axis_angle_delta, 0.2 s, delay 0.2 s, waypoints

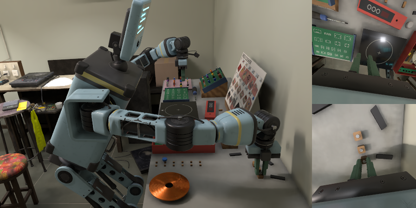R 683 -276 28, 0 0 -100, 100 0 0, 15. L 409 383 196, 0 0 -100, -1 -100 0, 21. Base. Camera 400 -1095 673, -10 91 -39, 99 8 -7

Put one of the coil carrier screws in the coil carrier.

right position: 0.0 0.0 -0.2; rotation: -0.85 0.53 0.01 0.1; gripper: 0.0
left position: 0.0 0.0 0.0; rotation: 0.06 -1.00 0.03 0.2
base: 0.0 0.0 0.0
